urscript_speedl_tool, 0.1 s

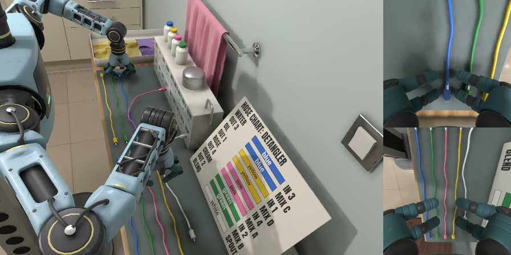R -28 682 482, 0 100 0, 94 0 34, 24, tips 19 -20 109, 19 20 109, -19 20 109, -19 -20 109. L -242 796 1104, 0 100 -2, -94 0 -33, 24, tips 19 20 109, 19 -20 109, -19 -20 109, -19 20 109. Base. Camera 1590, 7 69 72, 99 -10 0

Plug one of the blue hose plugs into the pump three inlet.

speedl(in_tool([0.000, 0.000, 0.000, 0.00, 0.00, 0.00]), a=5) # right
rq_move(200) # right
set_thumb([0.000, 0.000, 0.000]) # right
set_index([0.000, 0.000, 0.000]) # right
set_middle([0.000, 0.000, 0.000]) # right
set_ring([0.000, 0.000, 0.000]) # right
speedl(in_tool([-0.001, -0.002, 0.013, 0.00, 0.00, 0.00]), a=5) # left
rq_move(200) # left
set_thumb([0.000, 0.000, 0.000]) # left
set_index([0.000, 0.000, 0.000]) # left
set_middle([0.000, 0.000, 0.000]) # left
set_ring([0.000, 0.000, 0.000]) # left
set_base([0.000, 0.000, 0.00])
